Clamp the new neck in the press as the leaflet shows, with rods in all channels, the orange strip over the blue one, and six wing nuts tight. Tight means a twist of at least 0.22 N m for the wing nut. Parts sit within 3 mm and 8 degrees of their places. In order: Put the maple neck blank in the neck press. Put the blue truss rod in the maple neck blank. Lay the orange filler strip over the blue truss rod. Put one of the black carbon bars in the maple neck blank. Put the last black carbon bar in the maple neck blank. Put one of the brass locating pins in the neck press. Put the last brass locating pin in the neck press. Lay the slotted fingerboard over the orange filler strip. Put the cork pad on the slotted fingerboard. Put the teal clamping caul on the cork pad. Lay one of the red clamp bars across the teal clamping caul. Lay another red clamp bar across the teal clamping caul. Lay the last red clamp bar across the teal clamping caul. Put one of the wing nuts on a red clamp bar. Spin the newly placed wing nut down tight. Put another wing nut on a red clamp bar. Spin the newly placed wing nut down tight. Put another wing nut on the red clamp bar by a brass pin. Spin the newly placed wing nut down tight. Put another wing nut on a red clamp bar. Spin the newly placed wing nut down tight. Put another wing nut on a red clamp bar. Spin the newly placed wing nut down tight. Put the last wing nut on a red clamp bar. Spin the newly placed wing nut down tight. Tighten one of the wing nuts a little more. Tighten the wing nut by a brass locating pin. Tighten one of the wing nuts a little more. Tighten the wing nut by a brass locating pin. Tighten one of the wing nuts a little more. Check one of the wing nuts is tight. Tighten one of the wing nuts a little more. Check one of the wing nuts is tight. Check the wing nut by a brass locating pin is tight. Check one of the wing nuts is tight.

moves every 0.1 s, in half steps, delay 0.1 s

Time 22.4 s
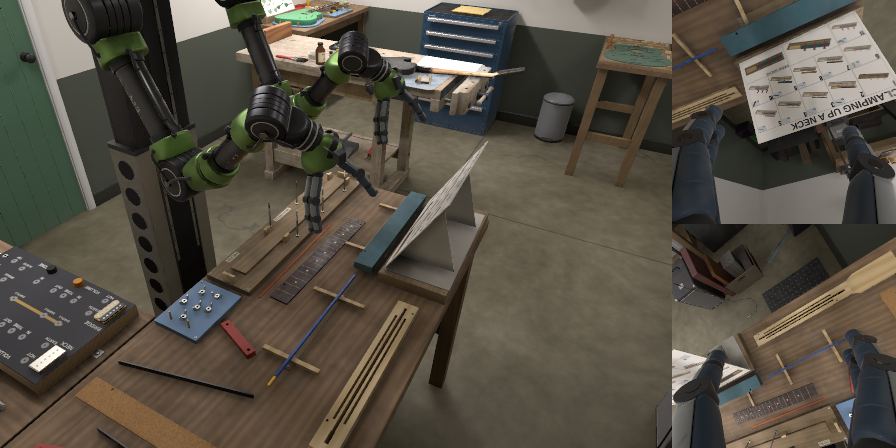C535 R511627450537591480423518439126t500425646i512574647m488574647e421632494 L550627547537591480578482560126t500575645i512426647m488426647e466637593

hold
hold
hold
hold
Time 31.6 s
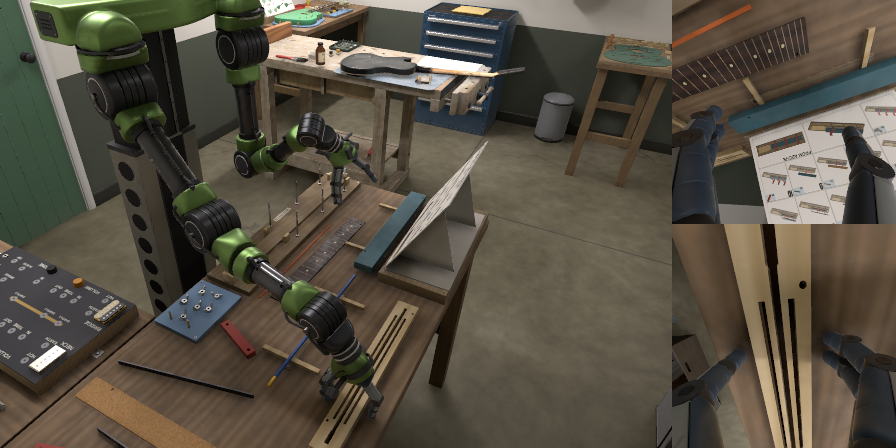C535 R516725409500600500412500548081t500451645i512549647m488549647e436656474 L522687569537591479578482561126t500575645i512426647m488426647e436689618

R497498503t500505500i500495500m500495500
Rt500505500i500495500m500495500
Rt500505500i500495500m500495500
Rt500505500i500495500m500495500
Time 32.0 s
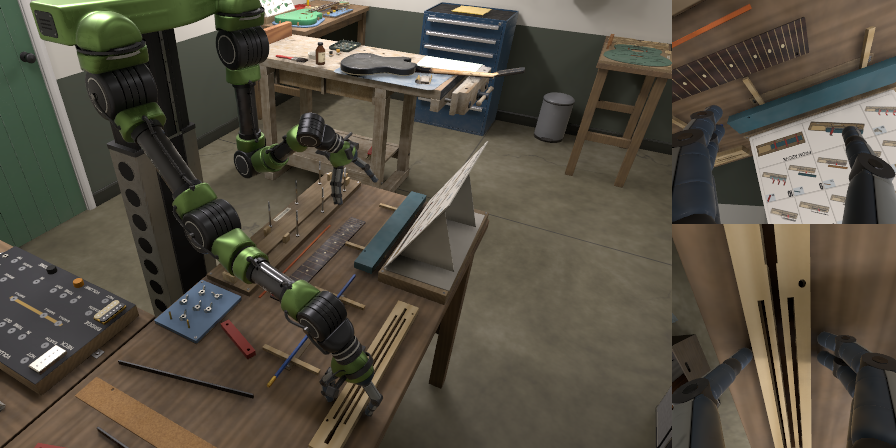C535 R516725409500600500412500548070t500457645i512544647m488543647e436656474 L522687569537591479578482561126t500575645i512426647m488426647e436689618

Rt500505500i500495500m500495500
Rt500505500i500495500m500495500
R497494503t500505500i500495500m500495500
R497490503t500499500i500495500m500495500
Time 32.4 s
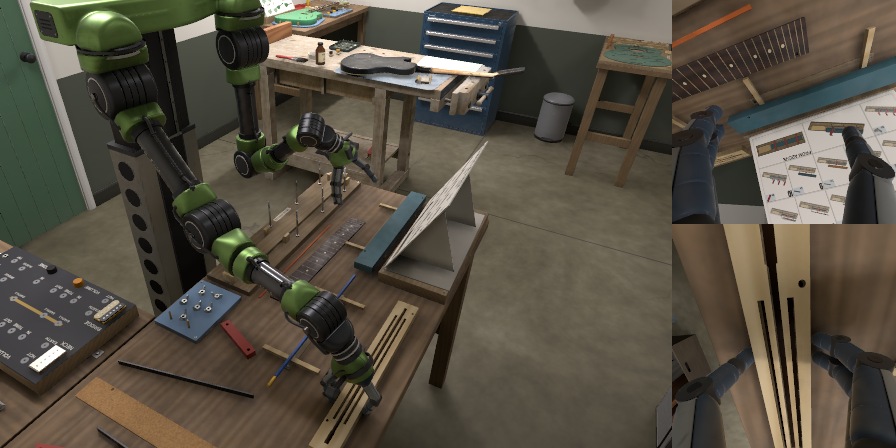C535 R516725409500600500412500548060t500461645i512538647m488538647e436656474 L522687569537591479578482561126t500575645i512426647m488426647e436689618

R497486503t500499500i500495500m500495500
R498484502i500495500m500495500
R498482502i500495500m500495500
R500482502t500505499i500497499m500497499
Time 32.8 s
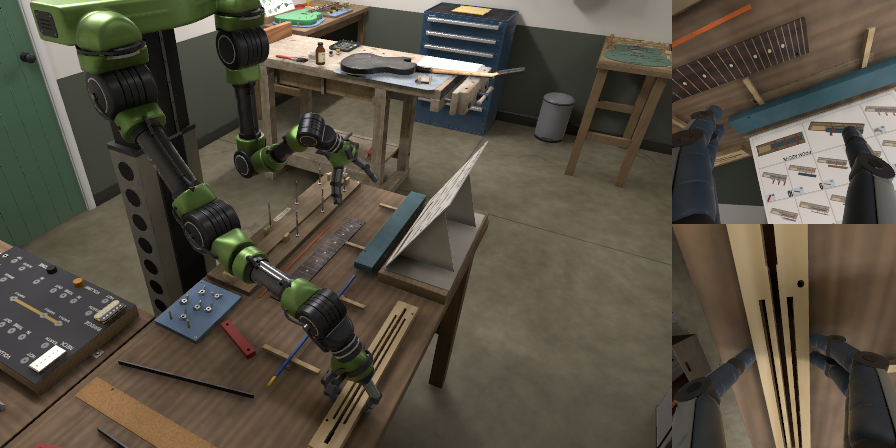C535 R516723409500600500412500548056t500460645i512534647m488534647e435657475 L522687569537591479577482561126t500575645i512426647m488426647e436689618

R500482502t500519496i500487497m500487497
R502484502t500532491i500478494m500478494
Rt500532489i500474492m500474492
Rt500525491i500476493m500476493
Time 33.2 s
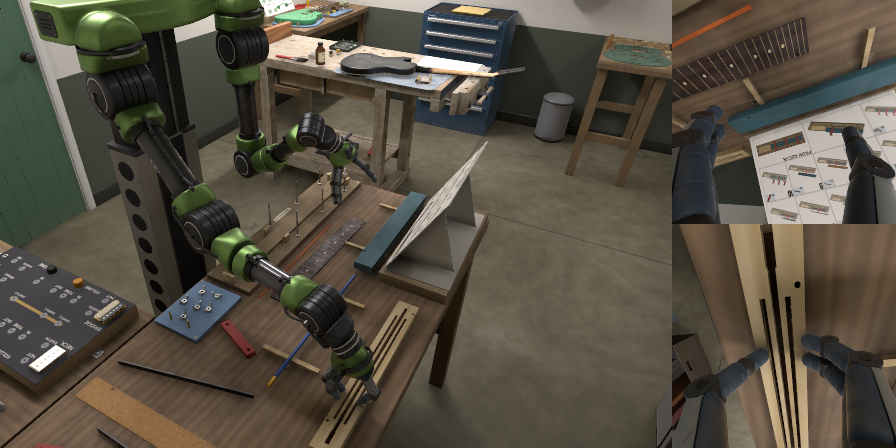C535 R516721410500600500412500548024t500481641i512522644m488522644e435657475 L522687569537591479578482561126t500575645i512426647m488426647e436689618

Rt500517494i500481494m500480494
Rt500511497i500486497m500486497
Rt500486511i500509508m500509508
Rt500488510i500508507m500508507
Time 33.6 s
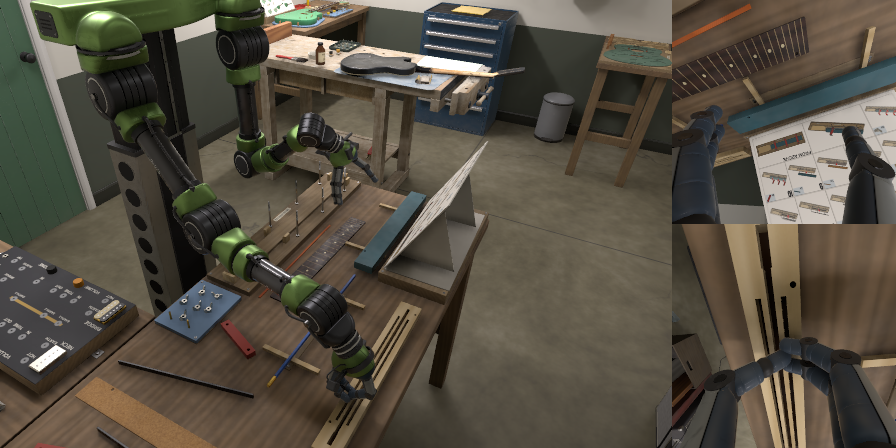C535 R516721409500600500412500548000t500498636i512504640m488504640e435657475 L523687569537591479577482561126t500575645i512426647m488426647e436689618

Ri500505505m500505505
Rt500498503i500499502m500499502
Rt500502501i500497501m500497501
Rt500503500i500496500m500496500
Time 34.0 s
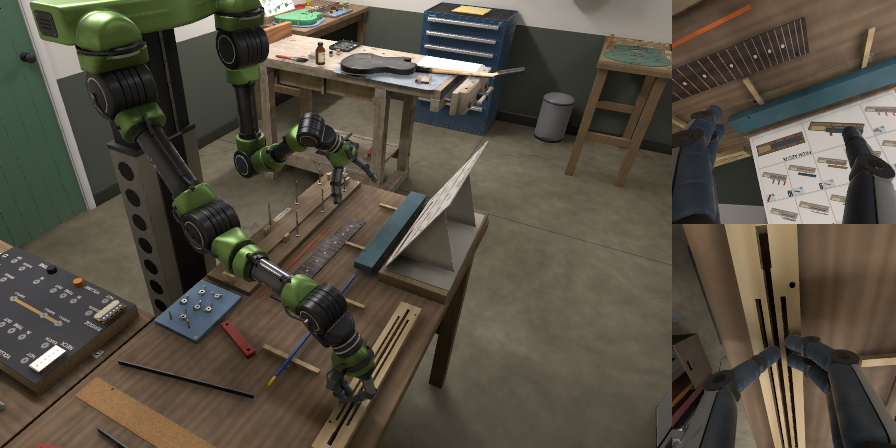C535 R516720409500600500412500548005t500487645i512510646m488510646e435657475 L522687569537591479577482561126t500575645i512426647m488426647e436689618

R498498502t500504500i500495500m500495500
R498494500t500504500
R498490500t500504500
Rt500503499i500497499m500497499
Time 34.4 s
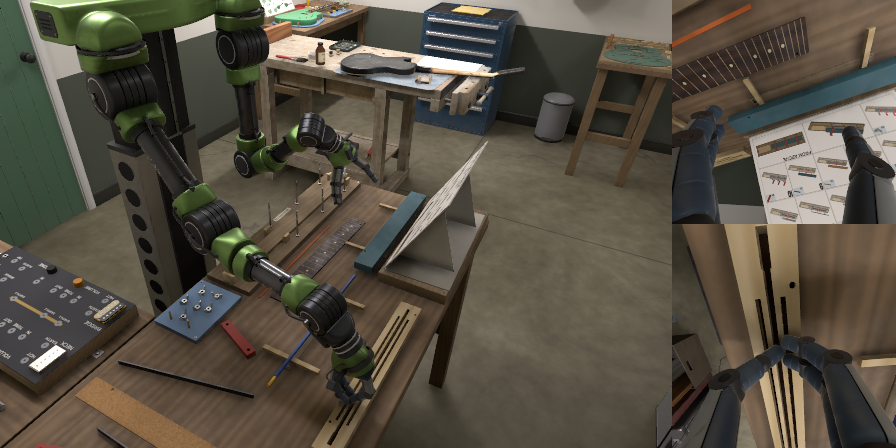C535 R516720409500600500412500548000t500492645i512505647m488505647e435657475 L523687569537591480578482561126t500575645i512426647m488426647e436689618

Rt500515492i500487494m500487494
Rt500526484i500478488m500478488
Rt500529480i500475485m500475485
Rt500526482i500478486m500478486
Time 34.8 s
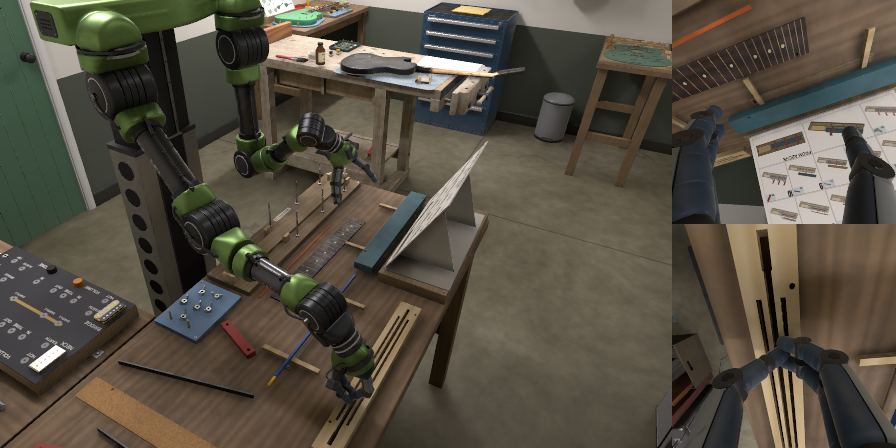C535 R516719409500600500412500548000t500498642i512500645m488500645e435657475 L522687569537591479577482561126t500575645i512426647m488426647e436689618

Rt500520486i500483489m500483489
Rt500498498i500505499m500505499
Rt500473505i500530504m500530504
Rt500458506i500546504m500546504
Rt500453506
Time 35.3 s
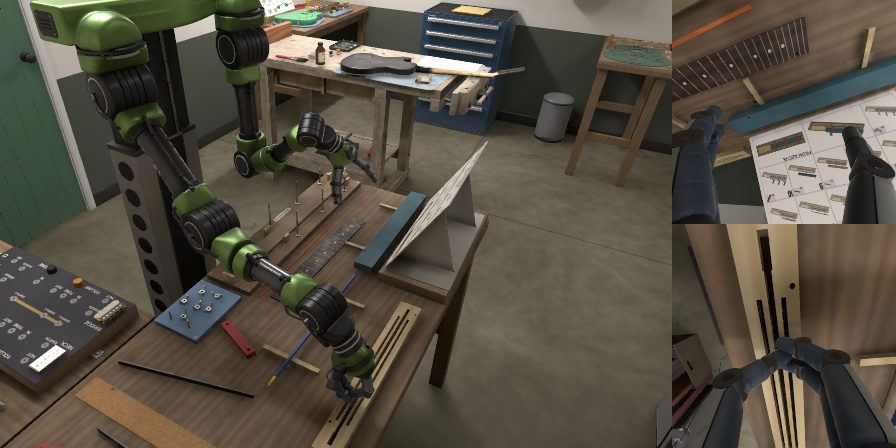C535 R516719409500600500412500548000t500499640i512502643m488502643e435657475 L522687569537591479578482561126t500575645i512426647m488426647e436689618

Ri500529500m500529500
hold
hold
hold
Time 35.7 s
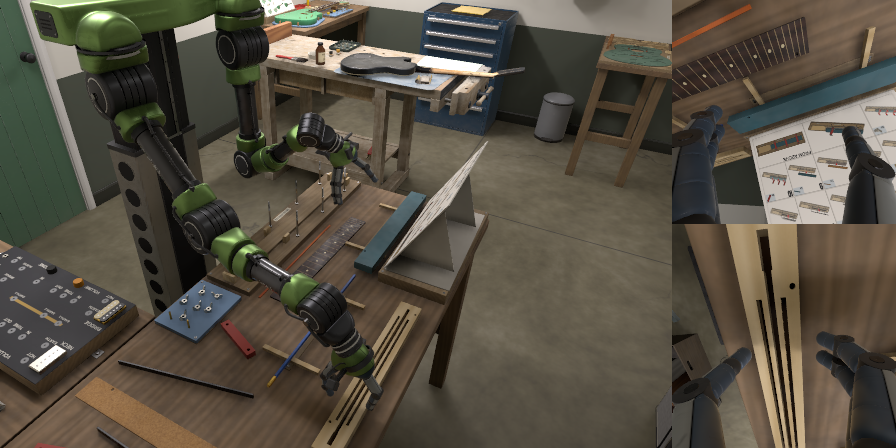C535 R516719409500600500412500548074t500454646i512545647m488545647e435657475 L522687569537591479577482561126t500575645i512426647m488426647e436689618

hold
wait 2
R500502502
R500506502
R500512502
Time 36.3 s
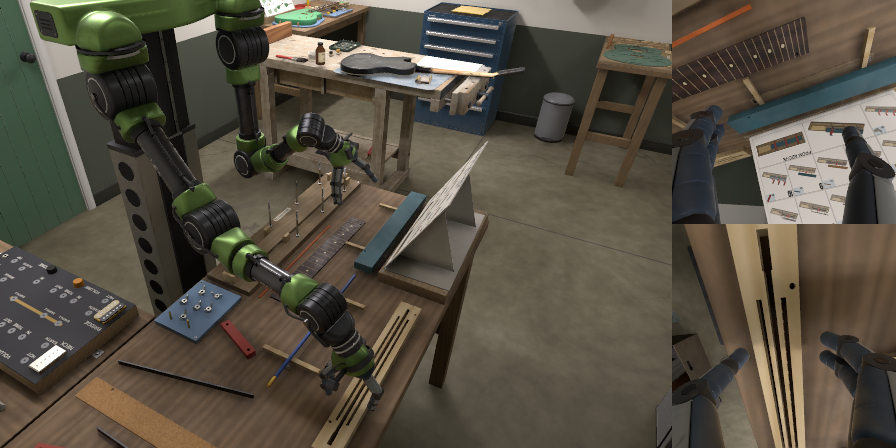C535 R516720409500600500412500548078t500452646i512547647m488547647e435657475 L522687569537591479578482561126t500575645i512426647m488426647e436689618

R499516504
R499520504500498500500
R499520504
R499516504
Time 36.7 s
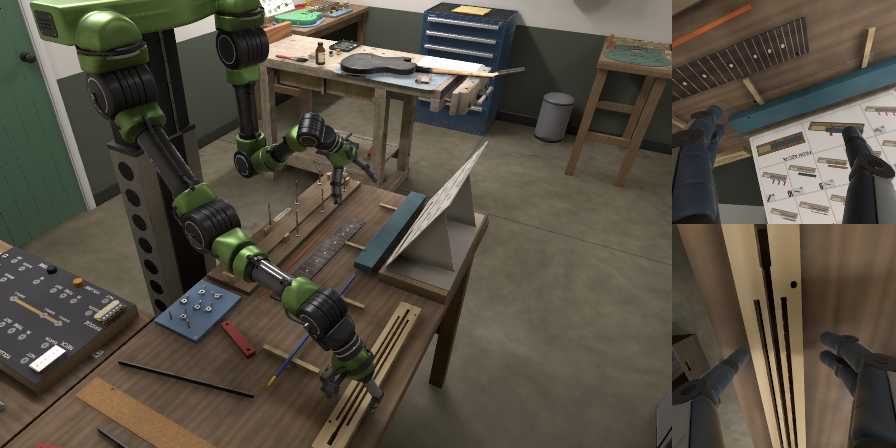C535 R516723409500600500412500547078t500452646i512547647m488547647e436656474 L522687569537591479578482561126t500575645i512426647m488426647e436689618

R499512504
hold
hold
hold
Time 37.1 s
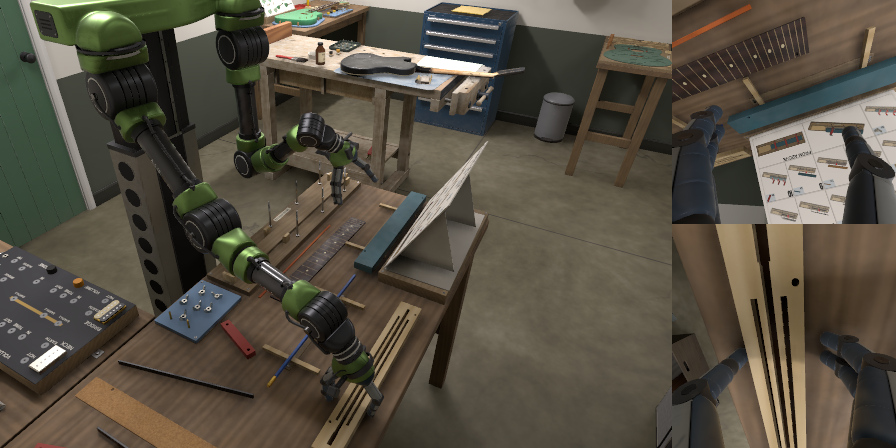C535 R516725410500600500412500547078t500452646i512547647m488547647e436656474 L522687569537591479577482561126t500575645i512426647m488426647e436689618

hold
Rt500505500i500495500m500496500
hold
Rm500495500
Rt500500499i500495500m500495500
R498498502t500499500i500495500m500495500
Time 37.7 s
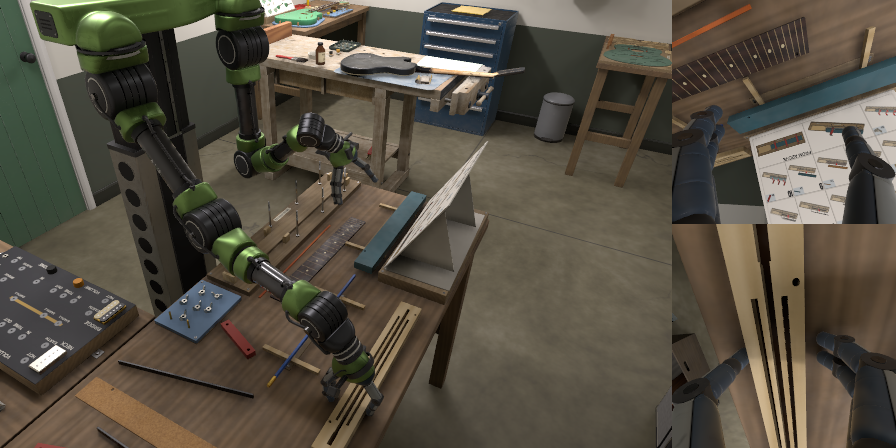C535 R517725410500600500412500547070t500456646i512543647m488543647e436656474 L522687569537591479578482561126t500575645i512426647m488426647e436689618

Ri500495500m500495500
Ri500495500m500495500
Ri500495500m500495500
Ri500495500m500495500
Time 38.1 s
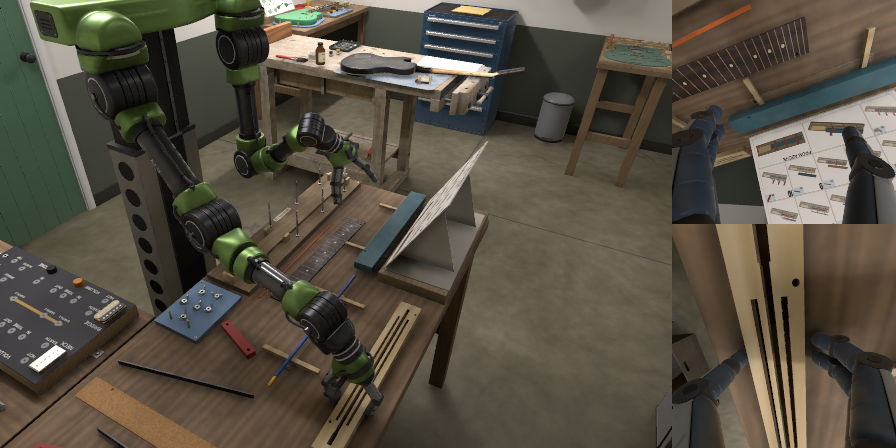C535 R516725410500600500412500547066t500454646i512537647m488538647e436656474 L522687569537591479577482561126t500575645i512426647m488426647e436689618

Ri500495500m500495500
Ri500495500m500495500
Ri500495500m500495500
Ri500495500m500495500
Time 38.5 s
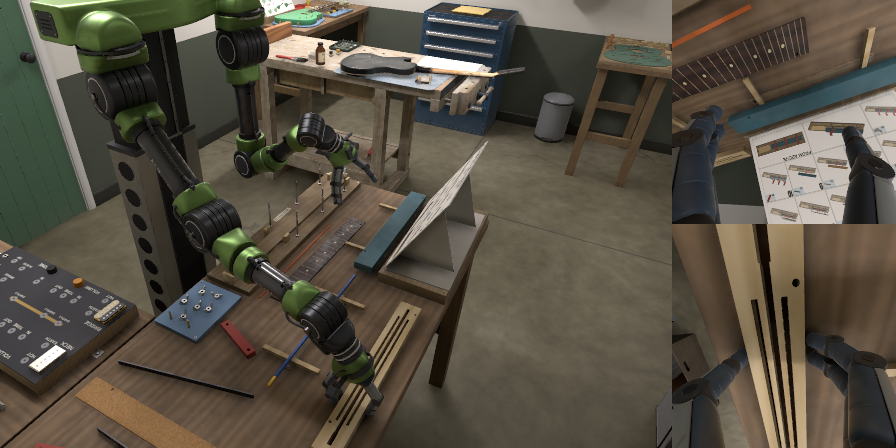C535 R516725409500600500412500547061t500454646i512532647m488532647e436656474 L522687569537591479578482561126t500575645i512426647m488426647e436689618

Ri500494500m500494500
Ri500494500m500494500
Ri500499500m500494500
Rt500507499i500494498m500494498
Rt500522497i500484495m500485495
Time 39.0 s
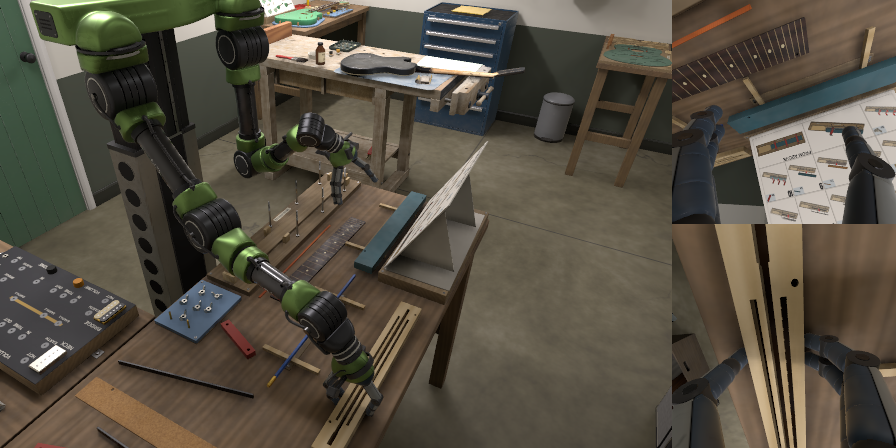C535 R516725410500600500412500547054t500455645i512527647m488527647e436656474 L522687569537591479578482561126t500575645i512426647m488426647e436689618

Rt500535492i500475491m500476491
Rt500537490i500473490m500473490
Rt500537489i500471489m500471489
Ri500470489
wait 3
R500494502
hold
hold
R500490502
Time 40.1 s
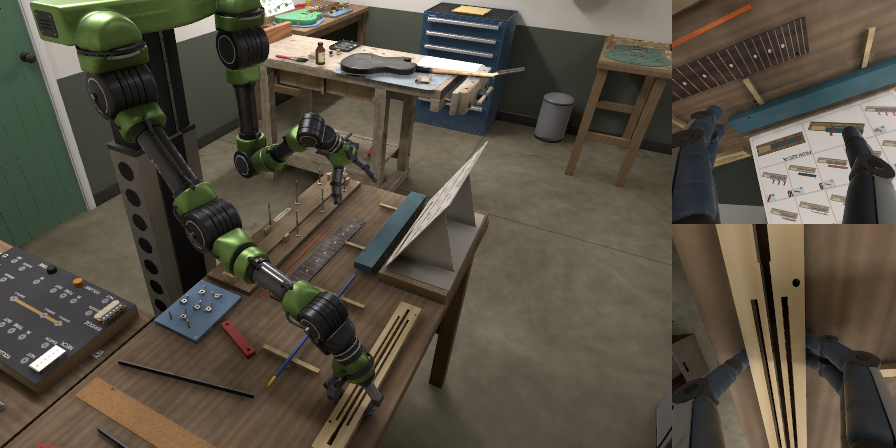C535 R516725409500600500412500547051t500458645i512527646m488526647e436655474 L522687569537591480578482561126t500575645i512426647m488426647e436689618

R500486502
R498482502
R498478502
R497474503
